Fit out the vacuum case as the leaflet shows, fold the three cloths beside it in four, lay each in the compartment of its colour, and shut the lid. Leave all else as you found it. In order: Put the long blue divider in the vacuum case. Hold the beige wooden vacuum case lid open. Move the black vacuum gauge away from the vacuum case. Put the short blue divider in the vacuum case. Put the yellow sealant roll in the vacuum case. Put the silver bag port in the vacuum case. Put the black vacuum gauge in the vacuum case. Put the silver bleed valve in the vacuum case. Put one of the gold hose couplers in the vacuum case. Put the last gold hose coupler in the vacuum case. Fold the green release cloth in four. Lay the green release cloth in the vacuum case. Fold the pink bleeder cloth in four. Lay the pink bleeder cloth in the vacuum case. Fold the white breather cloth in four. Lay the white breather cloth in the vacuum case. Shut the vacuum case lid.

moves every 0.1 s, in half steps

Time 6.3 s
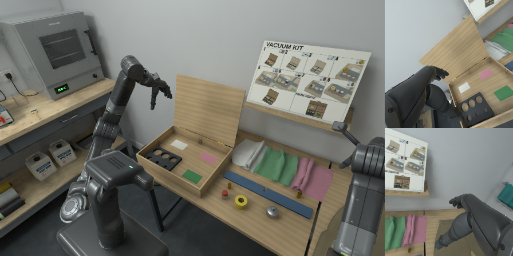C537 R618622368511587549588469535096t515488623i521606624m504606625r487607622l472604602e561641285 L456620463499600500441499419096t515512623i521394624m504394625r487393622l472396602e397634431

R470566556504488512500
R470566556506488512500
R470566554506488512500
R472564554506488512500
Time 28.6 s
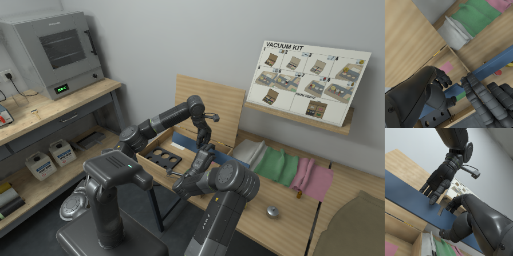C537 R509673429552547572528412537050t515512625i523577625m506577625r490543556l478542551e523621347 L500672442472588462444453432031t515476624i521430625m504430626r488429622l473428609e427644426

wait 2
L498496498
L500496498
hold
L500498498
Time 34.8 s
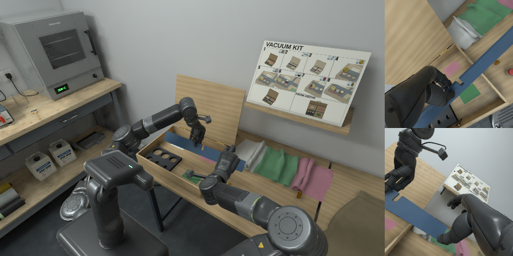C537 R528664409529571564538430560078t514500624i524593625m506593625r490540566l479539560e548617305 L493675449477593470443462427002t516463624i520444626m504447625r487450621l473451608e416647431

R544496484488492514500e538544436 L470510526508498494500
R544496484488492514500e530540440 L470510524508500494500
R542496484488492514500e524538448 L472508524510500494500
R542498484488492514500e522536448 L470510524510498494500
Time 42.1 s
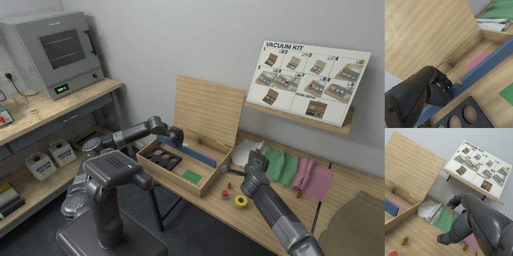C537 R548665402503586550542453578078t514500624i524593625m506593625r490540566l479539560e557630281 L468698477504600502430504429003t515464624i521446625m504447625r488449622l473450608e375666435

L500506498t498461479i498525486m501510494r500505497l501501500
L500506498
L498510498
L500498500
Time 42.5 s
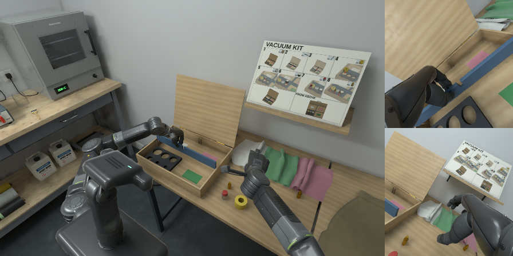C537 R548665401503586550542453578078t514500624i524593625m506593625r490540566l479539560e557630282 L468699477504600502430504429003t514464624i520446625m505447625r488449622l473450608e374666435

L498498500m499509496l501502499
hold
hold
Lt499461480m501510495
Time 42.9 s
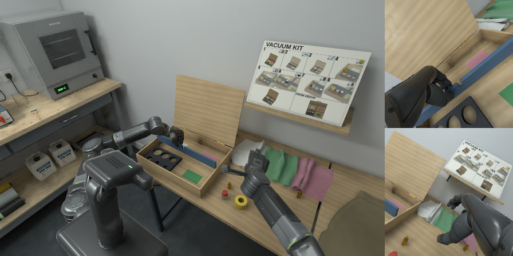C537 R548665402503586550542453578078t514500624i524593625m506593625r490540566l479539560e557630282 L468699477504600502430504429003t514464624i520446625m504447625r488449622l473451608e375666435

hold
hold
L498498498500498500500
L498496498
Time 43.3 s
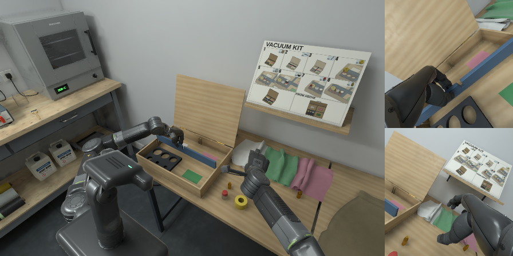C537 R548665402503586550542453578078t514500624i524593625m506593625r490540566l479539560e557630282 L468699477504600502430504429003t514464624i520446625m505447625r488449622l473451608e375666435

L498494498500498500500t500461479
L500492500500496500500
hold
L498492498
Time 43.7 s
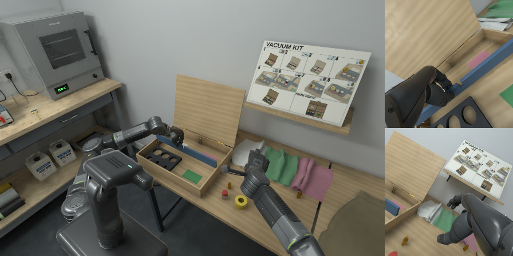C537 R548665402503586550542453578078t514500624i524593625m506593625r490540566l479539560e557630281 L468699477503600502432504427003t514465624i520446625m505447625r488449622l473451608e375666435

hold
hold
hold
L500498500498500502500
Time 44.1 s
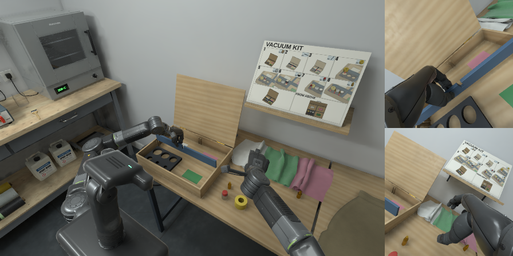C537 R548665402503586550542453578078t514500624i524593625m506593625r490540566l479539560e557630281 L468698477503600501432503427003t514465624i520446625m505447625r488449622l473451608e375666435

hold
L500496500498498504500
L500496498496498504500
L500496500496498504500
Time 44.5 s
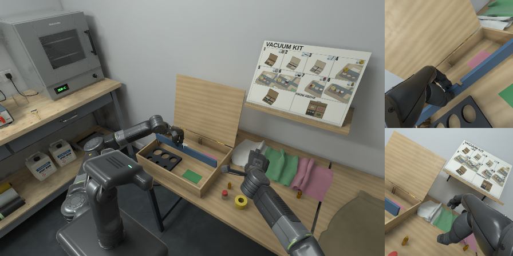C537 R548665402503586550542453578078t514500624i524593625m506593625r490540566l479539560e557630281 L468698477501600499432500427003t514465624i520446625m505447625r488449622l473451608e377665435

L500496500496498504500
hold
L500498498498498502500t501460479i499524487
L500498498
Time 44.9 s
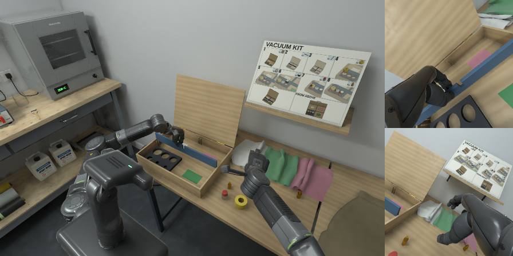C537 R548665402503586550542453578078t514500624i524593625m506593625r490540566l479539560e557630281 L468698477499600497433497426003t514464624i520446625m505447625r488449622l473451608e378665436

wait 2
L500498498
L500500498
L498502498
L498502498
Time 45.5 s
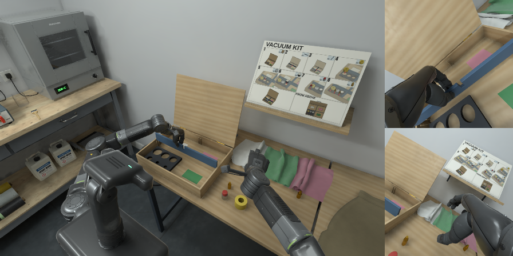C537 R548665402503586550542453578078t514500624i524593625m506593625r490540566l479539560e557630281 L469699477499600497433497426003t514464624i521446625m505447625r488449622l473451608e379665436

L498502498
L500502498
L498502498
L498502498
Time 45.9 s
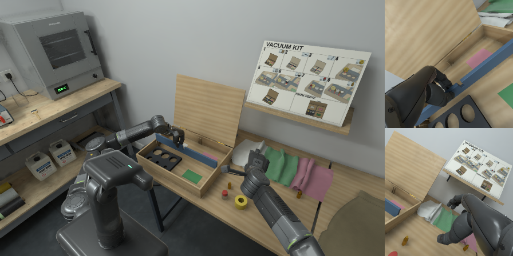C537 R548665402503586550542453578078t514500624i524593625m506593625r490540566l479539560e557630281 L468700477499600497433497426003t514464624i521446625m505447625r488449622l473451608e378665436

L498502498t502460479l500501500
L500502498
L500502500498500500500
L500502500
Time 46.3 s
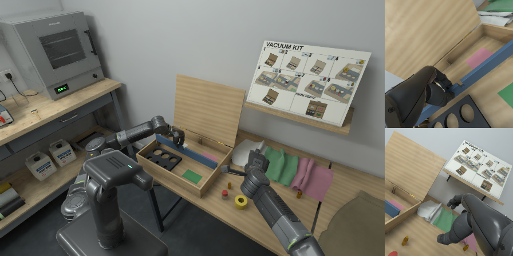C537 R548665402503586550542453578078t514500624i524593625m506593625r490540566l479539560e557630281 L468701477498600497433497426003t514465624i521446625m505447625r488449622l473451608e379666436

L498502498500500500500
L498504498
hold
hold
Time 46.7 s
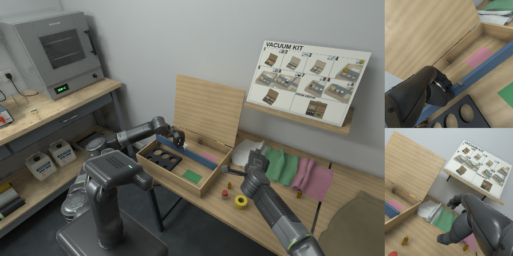C537 R549665402503586550542453578078t514500624i524593625m506593625r490540566l479539560e557630281 L469702477498600497433496426003t515465624i521446625m505447625r488449621l473451608e379666436

hold
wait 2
L500498500
L500498500500502498500
Lt503460478r501504498l501502499
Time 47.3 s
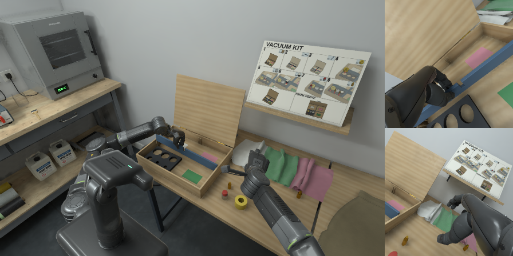C537 R548665401503586550542453578078t514500624i524593625m506593625r490540566l479539560e557630281 L469702477498600497432496426003t515465624i521446625m505448625r488450621l473451608e379666436

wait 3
L498496500500500500500
hold
L500496500500502500500
hold
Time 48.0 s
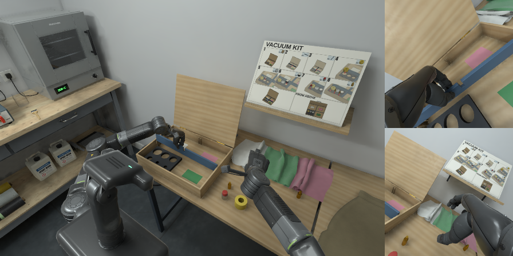C537 R548665402503586550542453578078t514500624i524593625m506593625r490540566l479539560e557630282 L469702477498600497432496427003t515464624i521446625m505448625r488450621l473452608e379666436

L500494500500502498500
L500494500500502498500
Lr500503499
hold
hold
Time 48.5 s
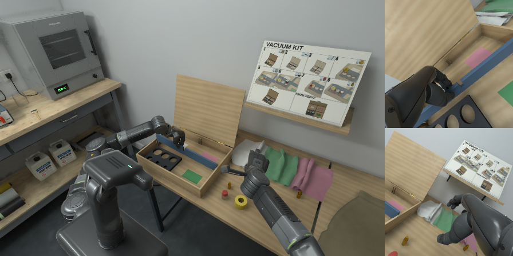C537 R548665402503586550542453578078t514500624i524593625m506593625r490540566l479539560e557630281 L469702477498600497431496428003t515464624i521446625m505448625r488450621l473452608e379666436

L498494498
L498492498498500498500
L498492498
L498492498498500496500
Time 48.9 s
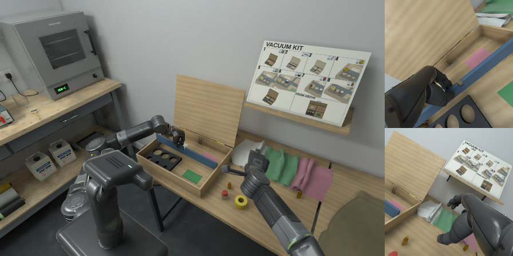C537 R548665402503586550542453578078t514500624i524593625m506593625r490540566l479539560e557630281 L469701477499600496431496428003t515464624i521446625m505448625r488449621l473452608e379666436

L498492498
L498492498498500498500
L498494498498500498500
L498494500
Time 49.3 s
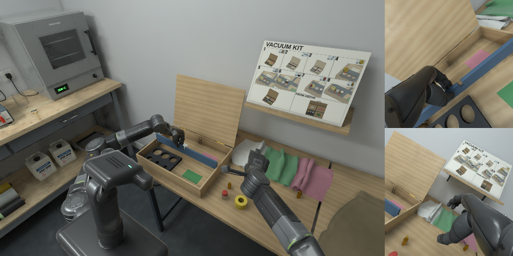C537 R548665402503586550542453578078t514500624i524593625m506593625r490540566l479539560e557630281 L469700477501600495431497428003t515464624i521446625m505448625r488449621l473452608e378666435

L498494498498498498500
hold
L498496498500500498500
hold
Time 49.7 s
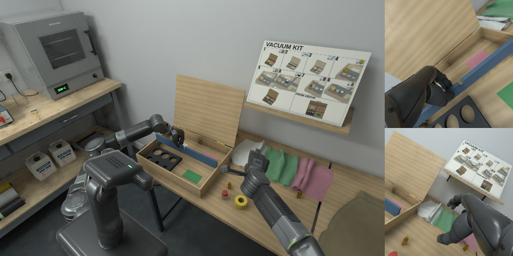C537 R548665402503586550542453578078t514500624i524593625m506593625r490540566l479539560e557630281 L468700477502600494431497428003t515464624i521446625m505448625r488449621l473452608e378666435

hold
L500498498
L500500498m500509495r501504498l502501499
L500502498
L498502498
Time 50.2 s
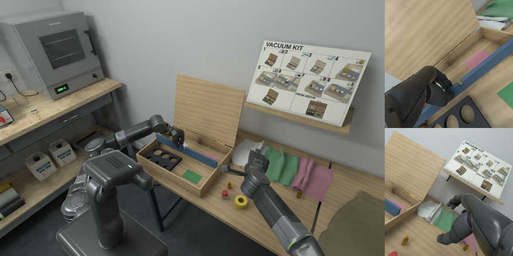C537 R548665402503586550542453578078t514500624i524593625m506593625r490540566l479539560e557630281 L469701477502600494431497428003t515464624i521446625m505448625r488450621l474452608e378667435

L498502498
L498502498m500509496r500503499l500501500
L500502498
L500502498
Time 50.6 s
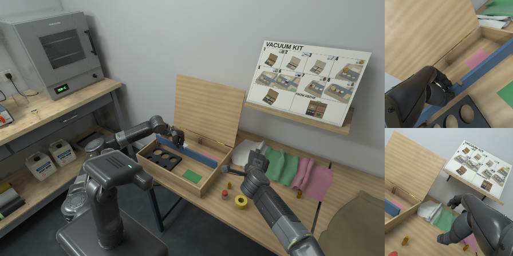C537 R548665402503586550542453578078t514500624i524593625m506593625r490540566l479539560e557630281 L468702477502600494431497428003t515464624i521446625m504447625r487449621l474452608e377667435

L500502498498500498500
L498502500r501504498
L498500500
hold
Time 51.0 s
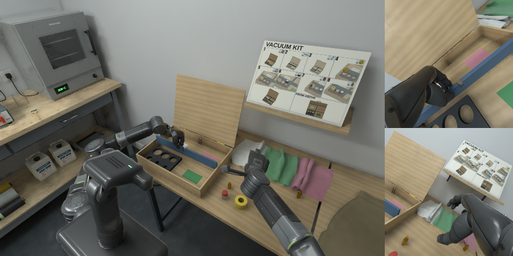C537 R548665402503586550542453578078t514500624i524593625m506593625r490540566l479539560e557630281 L468703477503600493431497428003t515464624i521446625m504447625r488450621l474452608e377668435

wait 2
L498500498
L498504498
L498506498
L498506498
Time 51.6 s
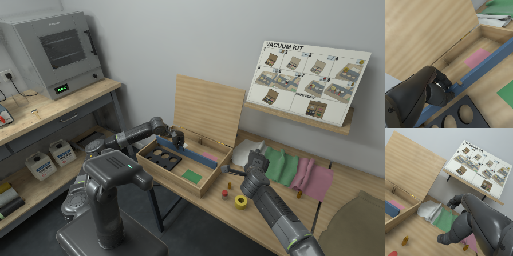C537 R548665402503586550542453578078t514500624i524593625m506593625r490540566l479539560e557630281 L468704477503600493431497428003t515464624i521446625m504447625r488450621l474452608e377668435

L498506498
L498508498502500500500
L498508498
L498508498
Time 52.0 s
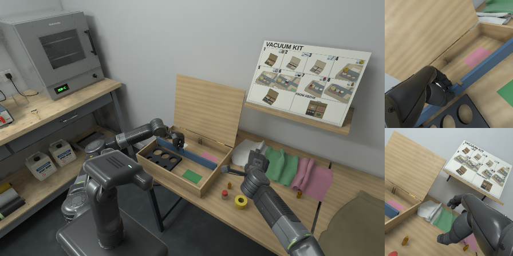C537 R548665402503586550542453578078t514500624i524593625m506593625r490540566l479539560e557630281 L468706477502600494431497428003t515464624i521446625m504447625r488450621l474452608e376669435

L500506498
L500508498
L500508498
L498508498
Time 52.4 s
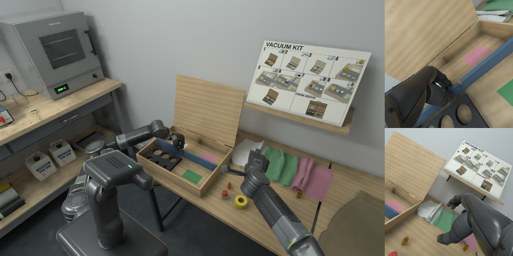C537 R548665402503586550542453578078t514500624i524593625m506593625r490540566l479539560e557630281 L468708477502600494431497428003t515464624i521446625m504447625r488450621l474452608e376670435

L498508498
L498508498
L498508498
L498508498
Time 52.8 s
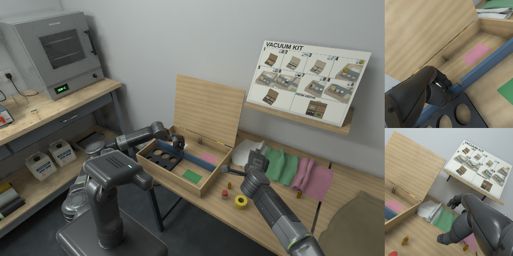C537 R548665402503586550542453578078t514500624i524593625m506593625r490540566l479539560e557630281 L468711477502600494431497428003t515464624i521446625m504447625r488450621l474452608e376671435

L500508498e502498500
L500510498
L498510498
L498514498
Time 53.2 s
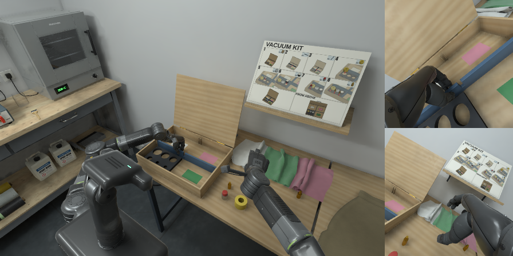C537 R548665401503586550542453578078t514500624i524593625m506593625r490540566l479539560e557630282 L468712477503600495431498428003t515464624i521446625m504448625r488450621l474452608e376671435

Lr501503499l499501500
L500500500500500500500
hold
hold
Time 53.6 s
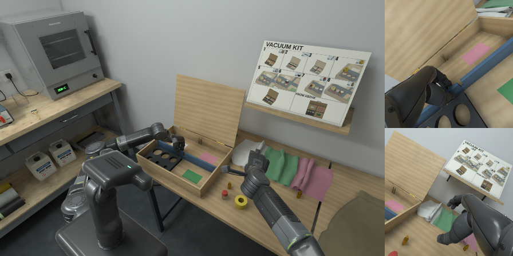C537 R548665402503586550542453578078t514500624i524593625m506593625r490540566l479539560e557630282 L468712477503600495431498428003t515464624i521446625m504448625r488449622l473452608e376671435

L498500498
hold
hold
L498500498498500500500t501467485i499519491m500507497r500502499
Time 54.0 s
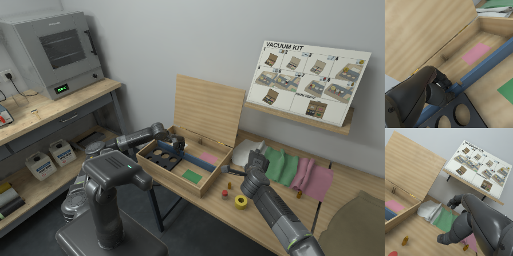C537 R548665402503586550542453578078t514500624i524593625m506593625r490540566l479539560e557630282 L468712477503600495431498428003t515464624i521446625m504448625r488449622l473452608e376671435

Lt500487496i500508497m500503499r500501500
Lt500501500i500499500m500499500r500499500l500499500
Lt500501500
Lt500501500i500498500m500498500r500498500l499498500
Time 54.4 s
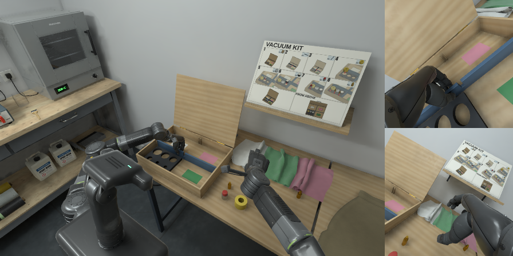C537 R548665402503586550542453578078t514500624i524593625m506593625r490540566l479539560e557630282 L468712477503600494431497428007t515467625i521444625m504446625r488448622l473451608e376671435

Lt500501500i500498500m500498500r500497500l499497500
Lt500504500i500495500m500493500r500493500l500495500
Lt500509499i500489500m500488500r500490500l499483501
Lt500512499i500485500m500484500r500486500l499481501
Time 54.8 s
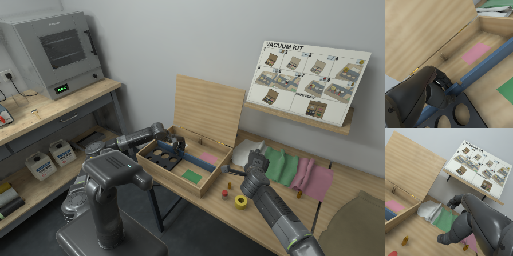C537 R548665402503586550542453578078t514500624i524593625m506593625r490540566l479539560e557630281 L468712477503600494431497428021t515472624i521437625m504437625r488440622l472440609e376671435

hold
Lt500505500m500493500r500489500l501489500
hold
hold
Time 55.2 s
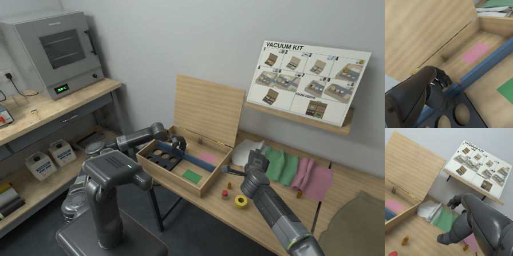C537 R548665402503586550542453578078t514500624i524593625m506593625r490540566l479539560e557630281 L468712477503600494431497428037t515480624i521427625m504428625r488428622l472426609e376671435

Lr499499500
L500496498t500499500l500499500
L500482498
L498466498
L498458500
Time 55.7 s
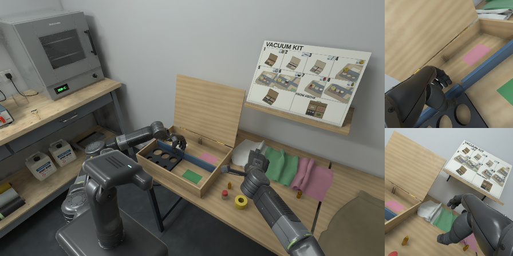C537 R548665402503586550542453578078t514500624i524593625m506593625r490540566l479539560e557630281 L468709477503600494431497428037t515479624i521427625m504428625r487427622l472425609e376670435

L500458500
L500458498
L500454498
L502442498504498500500
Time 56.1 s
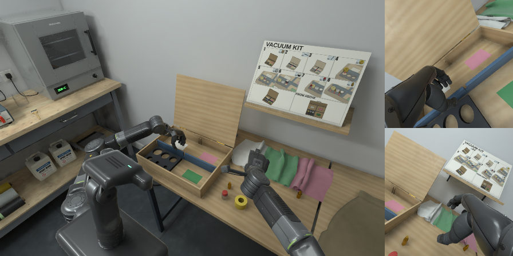C537 R548665402503586550542453578078t514500624i524593625m506593625r490540566l479539560e557630281 L468701477503600494431497428036t515479624i521427625m504428625r487427622l472425609e377667435

L506426498508496498500
L510414496510494496500e510464502
L510414494510494494500e510462502
L508414496510494494500
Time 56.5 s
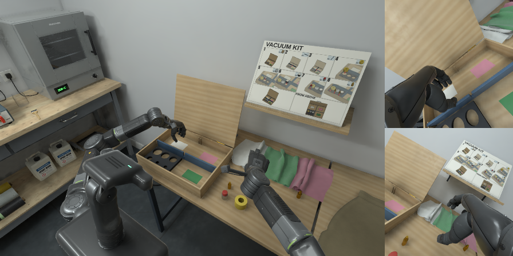C537 R548665402503586550542453578078t514500624i524593625m506593625r490540566l479539560e557630281 L470684477506600500434504425036t515479624i521427625m504428625r487427622l472425609e379660436

L506416496510494496500
L508412498510494496500
L508412496510496496500
L506412496510496494500
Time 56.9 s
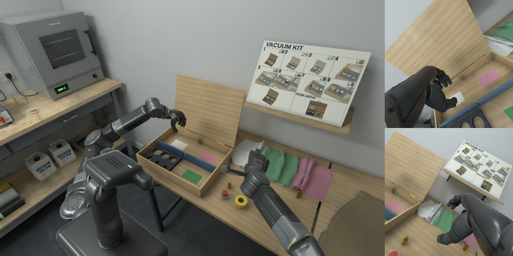C537 R548665402503586550542453578078t514500624i524593625m506593625r490540566l479539560e557630281 L472667477509599508437511423036t515479624i521427625m504428625r487427622l472425609e382653436

L506414496510494494500
L506412496510494494500e518454494
L506414496510494496500e524456494
L508412496510494496500e524458492
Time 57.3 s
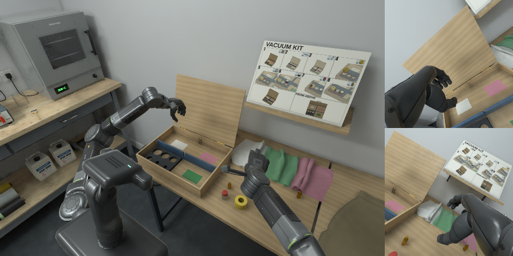C537 R548665402503586550542453578078t514500624i524593625m506593625r490540566l479539560e557629281 L474649477512598515441519422036t515479624i521427625m504428625r487427622l472425609e386645434

L508420496510494496500
L504446496
L500476496
hold
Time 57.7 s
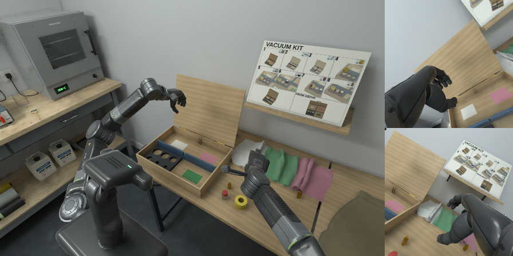C537 R549665401503586550542453578078t514500624i524593625m506593625r490540566l479539560e557630282 L475638476513597520443524421036t515479624i521427625m504428625r487427622l472425609e389640433

hold
hold
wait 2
L498500500
hold
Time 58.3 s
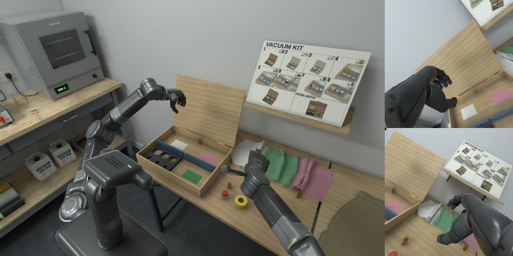C537 R548665402503586550542453578078t514500624i524593625m506593625r490540566l479539560e557630282 L475638477514597520443524421036t515479624i521427625m504428625r487427622l472425609e389640433

hold
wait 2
R496498498500500502500
R490500500500500508500
R484500502502500514500
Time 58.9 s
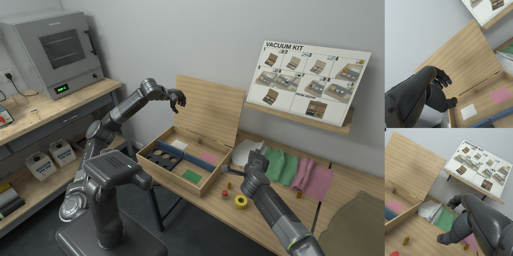C537 R548665402501586550543454578078t514500624i524593625m506593625r490540566l479539560e557630282 L475638477514597520443524421036t515479624i521427625m504428625r487427622l472425609e389640433

R478500502502498522500
R472500502502498528500
R466500504502500534500
R460498504502500540500
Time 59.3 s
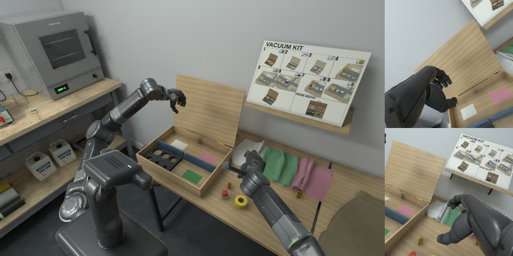C537 R542666403485584552551462577078t514500624i524593625m506593625r490540566l479539560e557631282 L475638477514597520443524421036t515479624i521427625m504428625r487427622l472425609e389640433

R454494504504500548500
R450490504504500554500
R448484504504500560500e508522506
R448476504502500566500e508522506
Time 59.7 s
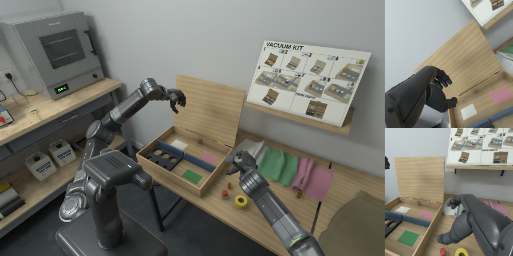C537 R531664404455571554562482576078t515500624i524593625m506593625r490540566l479539560e558634283 L475638477514597520443524421036t515479624i521427625m504428625r487427622l472425609e389640433

R450470504502500570500e508522506
R450460504502502576500e508524508
R452454502500504582500
R460444502500504586500
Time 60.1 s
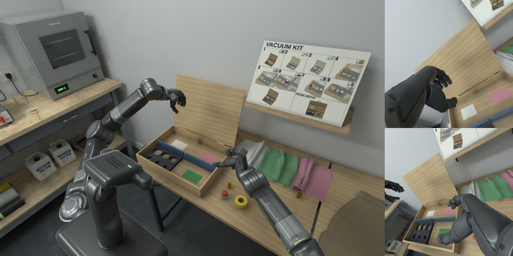C537 R520655405426537556564516575078t515500624i524593625m506593625r490540566l479539560e560639284 L475638477514597520443524421036t515479624i521427625m504428625r487427622l472425609e389640433

R470438502500504590500
R482432502498504596500
R494428500496504598500
R508428500496504600500
